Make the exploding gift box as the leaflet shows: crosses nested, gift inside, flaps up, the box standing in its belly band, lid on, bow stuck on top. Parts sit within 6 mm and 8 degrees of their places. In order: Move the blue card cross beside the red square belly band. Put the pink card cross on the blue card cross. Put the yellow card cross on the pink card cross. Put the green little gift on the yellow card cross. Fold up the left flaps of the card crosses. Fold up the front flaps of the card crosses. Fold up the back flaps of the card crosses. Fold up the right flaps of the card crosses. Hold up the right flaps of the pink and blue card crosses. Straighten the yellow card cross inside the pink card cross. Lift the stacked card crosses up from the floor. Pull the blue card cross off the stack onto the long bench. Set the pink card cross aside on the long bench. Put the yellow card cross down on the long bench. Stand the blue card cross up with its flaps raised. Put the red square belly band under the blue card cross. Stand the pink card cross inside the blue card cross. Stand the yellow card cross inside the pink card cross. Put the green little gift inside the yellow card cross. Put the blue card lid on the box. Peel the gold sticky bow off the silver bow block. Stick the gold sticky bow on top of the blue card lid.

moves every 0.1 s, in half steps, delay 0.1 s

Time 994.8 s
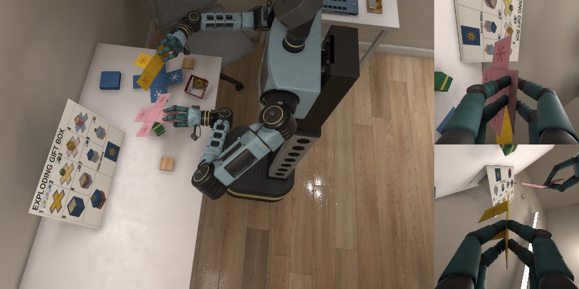C569 R449780456443501418571451450000t518495630i519506629m481507630r481497630e557780504 L457781384400503507496400497000t518512628i519501628m481498629r481508631e499748314

R513494490533484504500 L498512395497488505500
R513494490533484504500 L498514397494488503500
R513494492533484504500 L500520399496488503500
R513496492533484504500 L501522401498488500500
R513496492533484504500 L501526403498490498500
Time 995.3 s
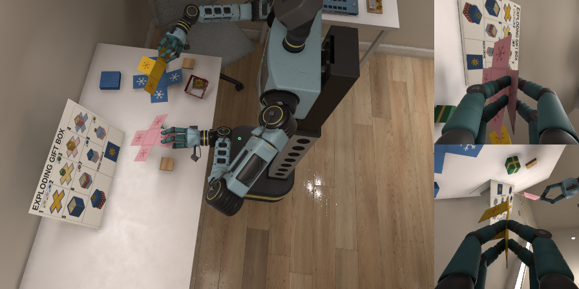C569 R451780454452520415578465448000t518495630i519506629m481507630r481497630e554774511 L457784362400501499499400500000t518512628i519501628m481498629r481508631e510743300

R513496492533484506500e478470529 L501526403500492498500
R513496490533484506500 L501528401500492498500
R513494492533484506500 L503530401500492498500t501479489m500534470r500465475
R513494492533486504500 L503532401499492496500
R513494492531486504500i499476485 L503534401499492496500
